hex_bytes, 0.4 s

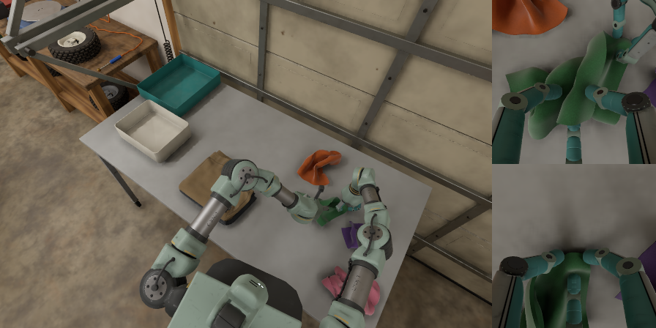R 435 1122 532, 0 100 -1, -2 -1 -100, 30, tips 0 -23 146, 19 11 147, -21 12 146. L 285 1074 503, 38 82 43, 93 -33 -18, 35, tips 0 24 146, 22 -13 146, -22 -13 146. Base. Camera 1959, 0 83 56, 100 0 0

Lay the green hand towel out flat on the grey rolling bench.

800800800800800800F7780084C8017CA7E17F98297E67FD805804800800800800DAF8007B28007C782B80183C826801800800800
